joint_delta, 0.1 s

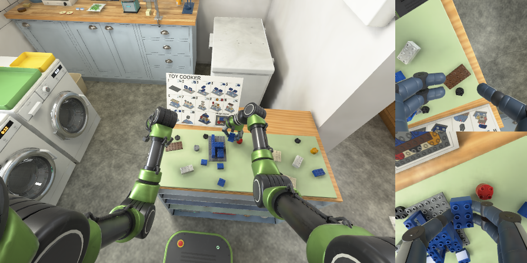R joints -3 27 65 37 -80 105, 649 -129 75, 1 -2 -100, -26 -97 2, 21, tips 0 -17 146, 12 20 147, -12 21 147. L joints -7 9 103 -36 -94 -120, 543 226 150, 0 0 -100, 49 87 0, 44, tips 0 31 129, 12 -30 130, -12 -30 131. Torso joints 784. Base. Camera 106 7 898, 56 5 -83, 9 -100 0

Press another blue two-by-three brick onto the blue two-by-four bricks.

R474533427517476408485t500509497i500492498m500493498 L500500500500500500501t500500500i500500500m500500500 B500500500
